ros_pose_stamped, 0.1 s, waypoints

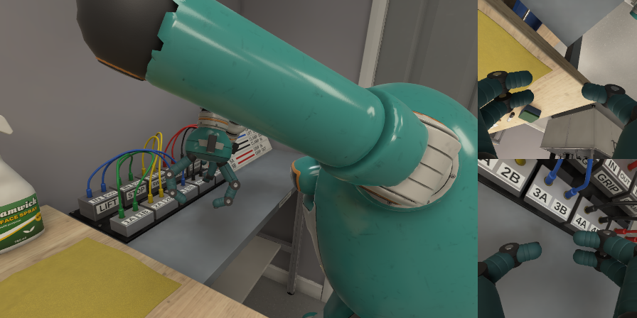R 445 -96 965, 48 -26 -84, 23 -88 41, 32, tips 0 -25 130, 12 24 131, -12 24 131. L 355 173 1009, 4 40 -92, -90 -39 -20, 50, tips 0 34 131, 12 -33 132, -12 -33 132. Base. Camera 176 593 1262, 23 -92 -33, -97 -25 3
right_pose: {position: {x: 0.4454, y: -0.0964, z: 0.9653}, orientation: {x: 0.944, y: 0.164, z: 0.226, w: 0.176}}
right_gripper: {position: 0.0317}
right_thumb: {thumb_x: 0.0000, thumb_y: -0.0249, thumb_z: 0.1296}
right_index: {index_x: 0.0115, index_y: 0.0237, index_z: 0.1308}
right_middle: {middle_x: -0.0115, middle_y: 0.0241, middle_z: 0.1308}
left_pose: {position: {x: 0.3552, y: 0.1727, z: 1.0089}, orientation: {x: -0.827, y: 0.524, z: 0.092, w: 0.182}}
left_gripper: {position: 0.0499}
left_thumb: {thumb_x: 0.0000, thumb_y: 0.0342, thumb_z: 0.1308}
left_index: {index_x: 0.0115, index_y: -0.0330, index_z: 0.1315}
left_middle: {middle_x: -0.0115, middle_y: -0.0326, middle_z: 0.1316}
base: {forward: 0.0000, left: 0.0000, turn_left: 0.000}

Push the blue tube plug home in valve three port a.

right_pose: {position: {x: 0.4140, y: -0.1251, z: 0.9782}, orientation: {x: 0.929, y: 0.301, z: 0.112, w: 0.184}}
right_gripper: {position: 0.0396}
right_thumb: {thumb_x: 0.0000, thumb_y: -0.0289, thumb_z: 0.1296}
right_index: {index_x: 0.0115, index_y: 0.0277, index_z: 0.1308}
right_middle: {middle_x: -0.0115, middle_y: 0.0280, middle_z: 0.1308}
left_pose: {position: {x: 0.3547, y: 0.1728, z: 1.0084}, orientation: {x: -0.829, y: 0.523, z: 0.089, w: 0.179}}
left_gripper: {position: 0.0500}
left_thumb: {thumb_x: 0.0000, thumb_y: 0.0341, thumb_z: 0.1308}
left_index: {index_x: 0.0115, index_y: -0.0333, index_z: 0.1316}
left_middle: {middle_x: -0.0115, middle_y: -0.0334, middle_z: 0.1315}
base: {forward: -0.0001, left: 0.0001, turn_left: 0.000}
